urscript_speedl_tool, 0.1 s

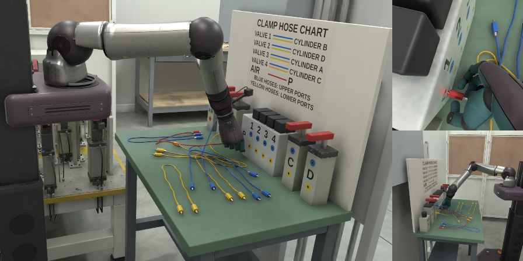R 191 491 1287, 26 72 65, 31 57 -76, 13, tips 17 27 107, 17 66 108, 6 43 73, -10 41 62, -22 39 57. Base. Camera 1393, 2 33 94, 100 -7 0

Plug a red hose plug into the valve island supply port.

speedl(in_tool([0.000, 0.000, 0.000, 0.00, 0.00, 0.00]), a=5)
rq_move(224)
set_thumb([0.000, 0.000, 0.000])
set_index([0.000, 0.000, 0.000])
set_middle([0.000, 0.000, 0.000])
set_ring([0.000, 0.000, 0.012])
set_little([-0.002, -0.001, 0.009])
set_base([0.000, 0.000, 0.00])
